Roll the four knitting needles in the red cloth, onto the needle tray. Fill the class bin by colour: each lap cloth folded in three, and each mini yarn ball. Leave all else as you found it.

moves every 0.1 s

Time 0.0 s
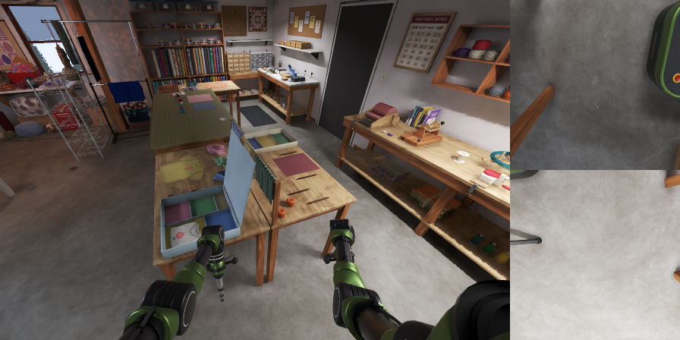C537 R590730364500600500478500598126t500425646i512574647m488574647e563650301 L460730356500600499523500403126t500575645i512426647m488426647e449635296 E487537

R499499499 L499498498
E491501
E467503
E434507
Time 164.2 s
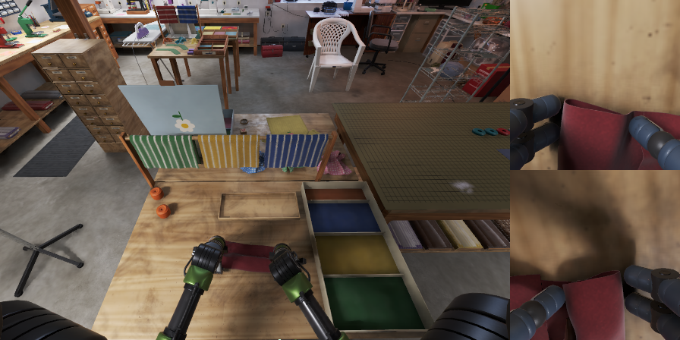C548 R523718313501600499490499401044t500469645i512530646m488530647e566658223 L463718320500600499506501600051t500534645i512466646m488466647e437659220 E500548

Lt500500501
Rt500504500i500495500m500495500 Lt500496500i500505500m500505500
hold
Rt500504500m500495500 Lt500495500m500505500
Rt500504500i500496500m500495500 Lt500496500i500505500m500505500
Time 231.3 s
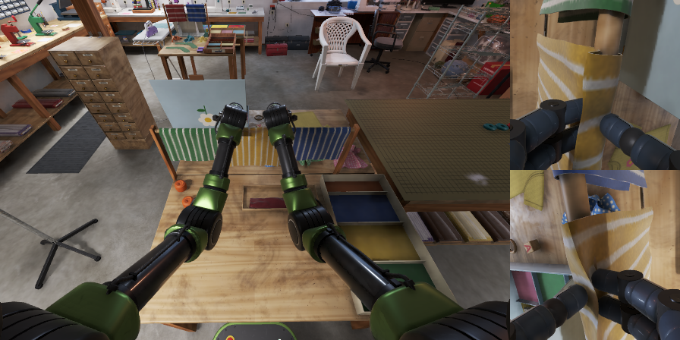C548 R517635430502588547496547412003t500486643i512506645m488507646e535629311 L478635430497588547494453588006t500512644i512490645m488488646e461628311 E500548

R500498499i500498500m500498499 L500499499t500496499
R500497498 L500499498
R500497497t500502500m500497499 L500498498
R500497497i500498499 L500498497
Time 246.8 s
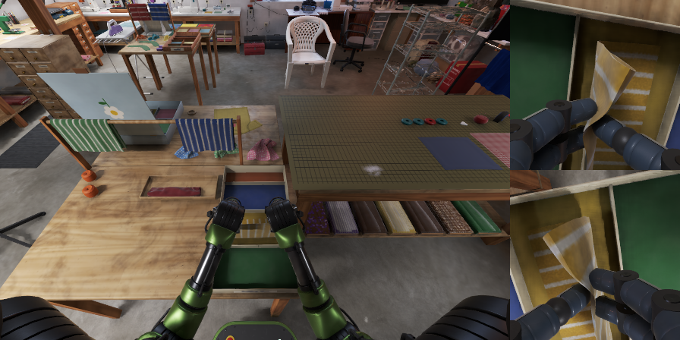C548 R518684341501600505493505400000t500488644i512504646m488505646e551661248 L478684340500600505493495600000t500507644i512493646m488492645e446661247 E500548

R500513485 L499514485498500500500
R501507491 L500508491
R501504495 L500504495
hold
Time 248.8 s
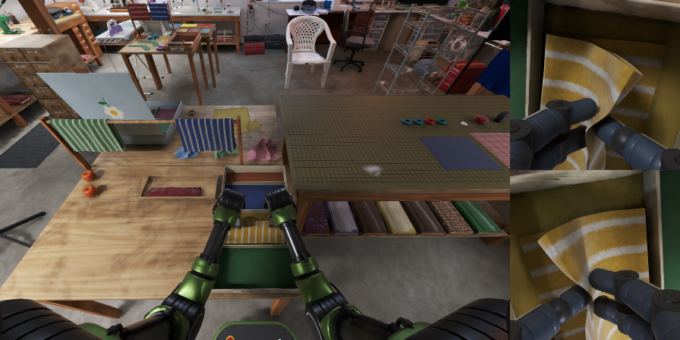C548 R518704355499599484493484401000t500488644i512504646m488505646e546658265 L478704354501599485493515599000t500507644i512493646m488492645e451658264 E500548

R500518521495500500500 L499517521494500500500
R500517521495500500500 L499517521494500500500
R500517520494500501500 L499517521494499499500
R500514517495500501500 L499514518
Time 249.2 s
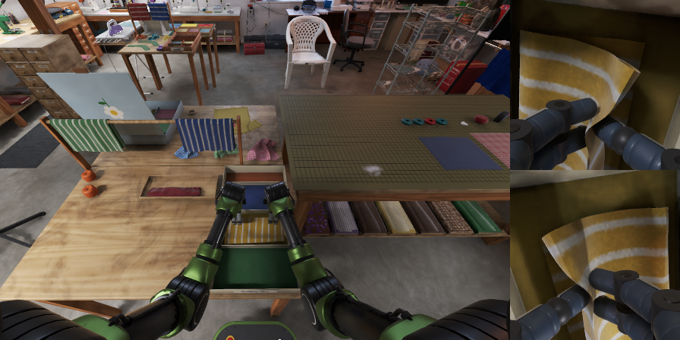C548 R518710362499597477493477403000t500488644i512504646m488505646e543655274 L478710362502597477493523597000t500507644i512493646m488492645e453655274 E500548

R501511513496500500500 L500511513497500500500
R500506507 L500506507498500500500
R500502503
hold
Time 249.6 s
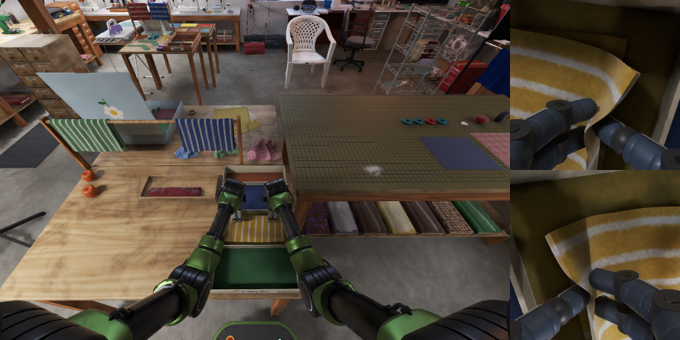C548 R518713365499596474493474404000t500488644i512504646m488505646e542653279 L478713365502597474493526596000t500507644i512493646m488492645e454653279 E500548

hold
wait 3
R501500500 L500500500
L500500500
L500500500
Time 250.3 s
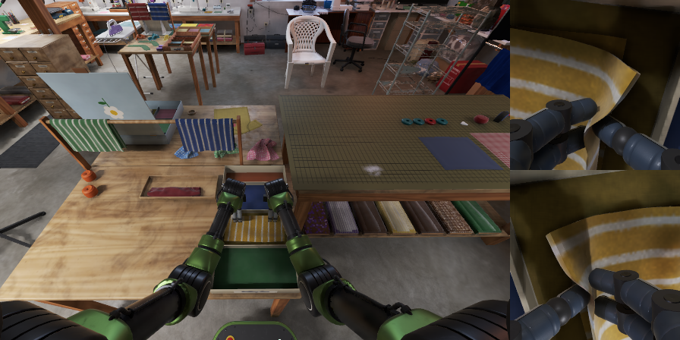C548 R518713365499597474493474404000t500488644i512504646m488505646e542653280 L478713365502597474493526596000t500507644i512493646m488492645e454653279 E500548

hold
hold
R500499501 L500499501
R500499503t500500499i500502500m500502500 L500499503t500502500i500499499m500498500
R500498505t500496501i500509500m500509501 L500498505t500509501i500493500m500493501
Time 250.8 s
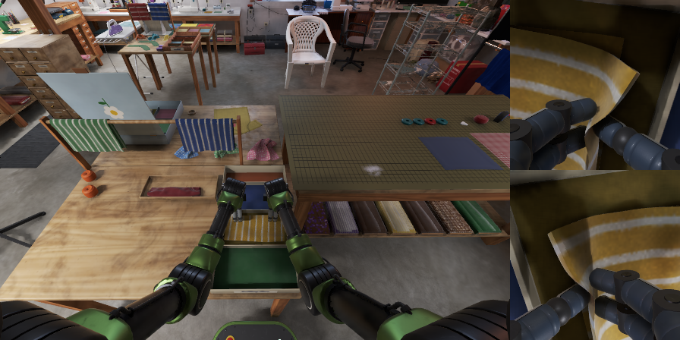C548 R518713366499597474493474404000t500488644i512505646m488506646e542652280 L478713366502597474493526596000t500508644i512492646m488491645e455652280 E500548

R500496506t500493501i500513500m500513501 L500496506t500512502i500490501m500491501
R500492507 L500493506i500490501
R500488507 L500489507
R500483507502500500500 L500483506502500500500
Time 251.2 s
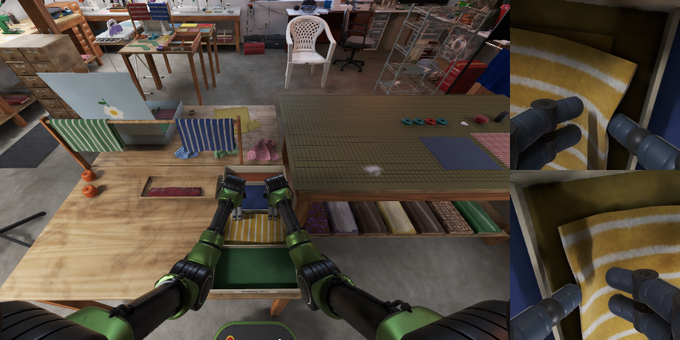C548 R518711369499597474493474404019t500481645i512517646m488517647e542651282 L478711369502597474492526596019t500518646i512482646m488483646e455651282 E500548

R500478506504500500500 L500478505504500500500
R500473504507500500500 L500472503507500501500
R500470502508500500500 L500470502508500501500
R500477500 L500477501
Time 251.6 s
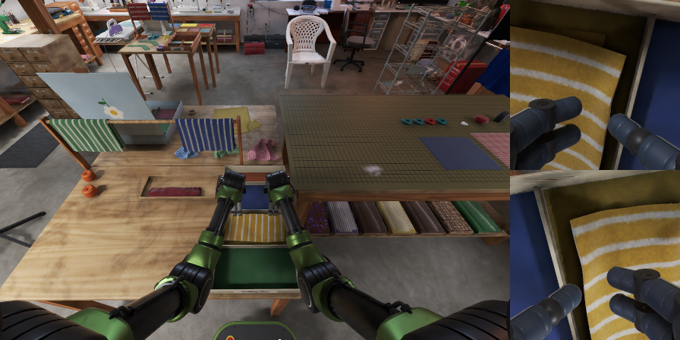C548 R518702371498598481493481402020t500481645i512517646m488518647e542652281 L478702370502598482492518598020t500519646i512482646m488482646e455652281 E500548

hold
R500496499 L500496499
hold
hold
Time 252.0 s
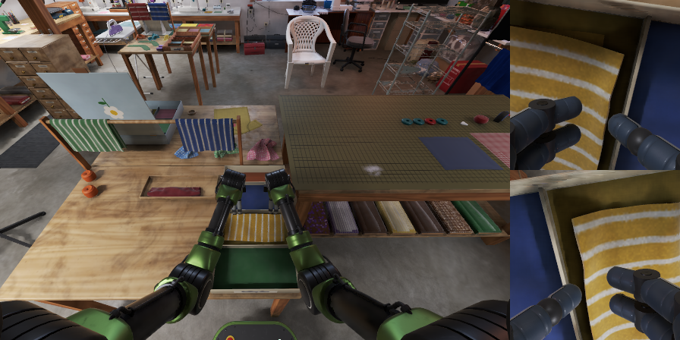C548 R518700371499598482493482402020t500481645i512517646m488518647e542652280 L478700371501598483492517598020t500519646i512482646m488482646e455652280 E500548

hold
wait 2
L500499498
R500499499
hold
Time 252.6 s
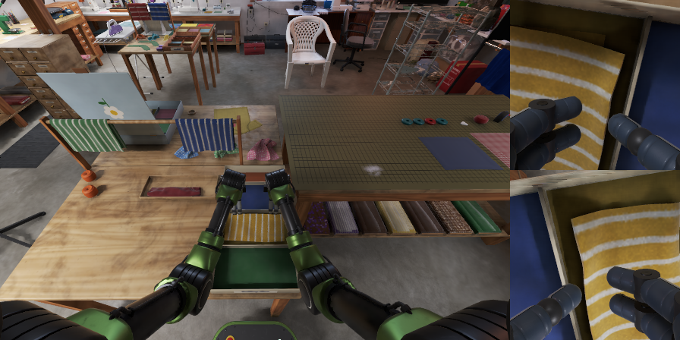C548 R518700371499598482493482402020t500481645i512517646m488518647e542652281 L478700370501598483492517598020t500519646i512482646m488482646e455652280 E500548

hold
R500490501503500499500t500491500i500509500m500509500 L500489502503500500500t500509500i500492500m500491500
R500479504505500499500t500485500i500516500m500515500 L500478506505500500500t500515500i500485500m500485500
R500463509509500499500i500514500 L500462510509500500500t500514500m500486500
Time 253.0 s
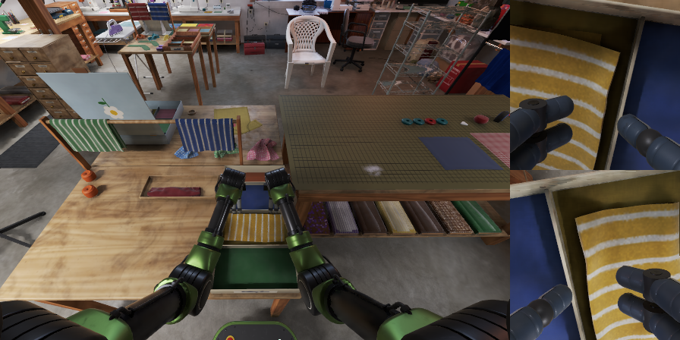C548 R518696372499599486493486401039t500471645i512527646m488527647e542652280 L478696372501599486492514599039t500529646i512473647m488473647e455652280 E500548

R499451513511500499500 L501451513511500501500
R499443516513500499500 L501444516513500501500
R499441517514500499500 L501443518514501501500
R500442520514500499500 L500443520514501501500
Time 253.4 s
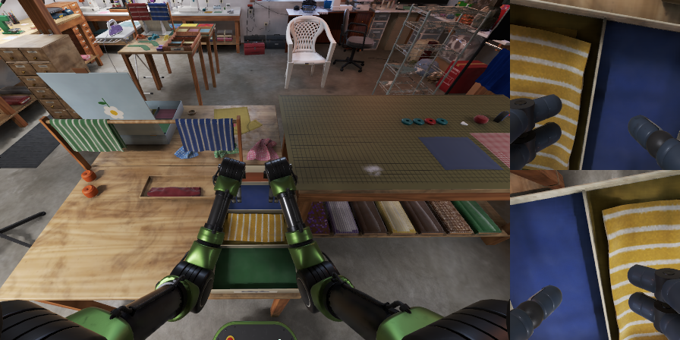C548 R518678378500600501493501400049t500466645i512533646m488533647e541652281 L479678378500600501493499600050t500534646i512467646m488467647e456652281 E500548

R500444523514500499500 L500443522514500501500
R500446527513500499500 L500444527513500501500
R500448530513500499500 L499447531513500501500
R500450534512500499500 L499450535512500501500
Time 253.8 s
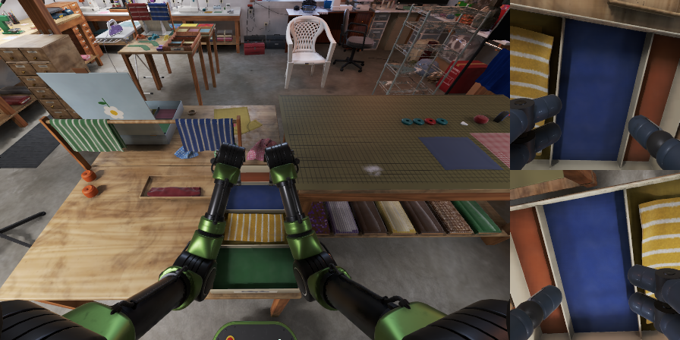C548 R518660388501599516493516402050t500466645i512533646m488533647e539649287 L478660388499599517493483598050t500534646i512467646m488467647e457648287 E500548

R500452537512500499500 L500452537512500501500
R500453538512500499500 L500453538512500501500
R501453538512500499500 L500454538512500501500
R501453538512500499500 L500453538512500501500
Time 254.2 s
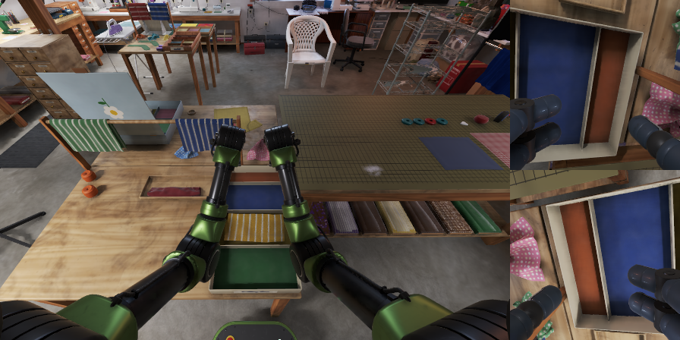C548 R518644401502596529493529405050t500466645i512533646m488533647e537642296 L478644401498596530493470595050t500534646i512467646m488467647e460642296 E500548

R501454537511500500500 L501454537511500501500
R500461532510500500500 L501460532510500500500
R500469524508500500500 L500469525508500500500
R500481514 L500481515
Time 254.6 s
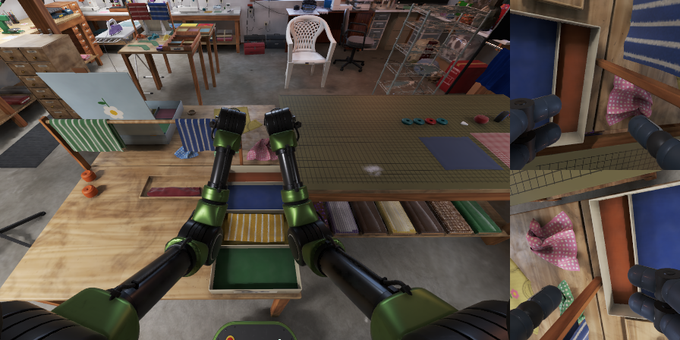C548 R518632412503592539493539408050t500466645i512533646m488533647e535636304 L478632412498592539493461592050t500534646i512467646m488467647e461635303 E500548

L500490506503500500500
hold
R500498499501500500500
hold
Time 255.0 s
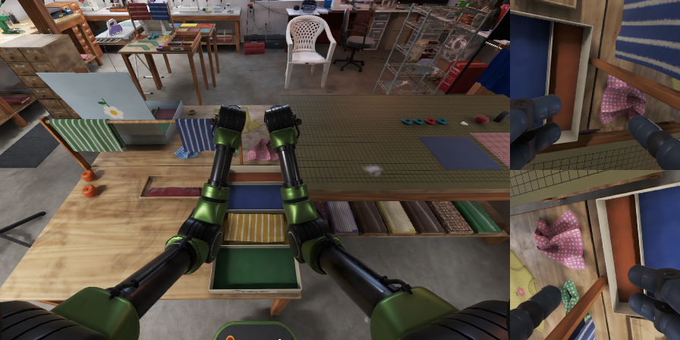C548 R518630413503591540493540409050t500466645i512533646m488533647e535634305 L479630413498591541493459591050t500534646i512467646m488467647e461634305 E500548

L500499499
B500503500
B502512500
B504524500
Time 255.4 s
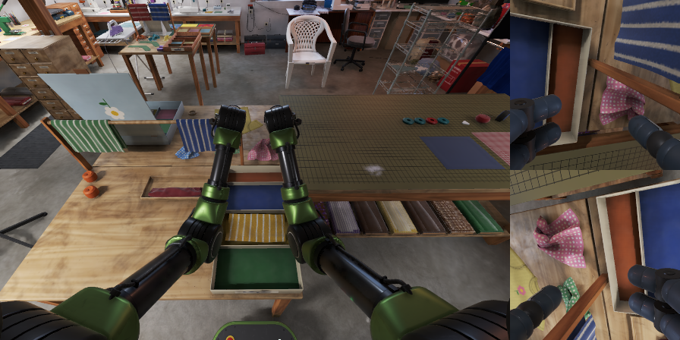C548 R517630413502591541493541409050t500466645i512533646m488533647e534634305 L478630413497591541494459591050t500534646i512467646m488467647e460634305 E500548

R495499499 B506537500
B508547500
B509555500
B509559499
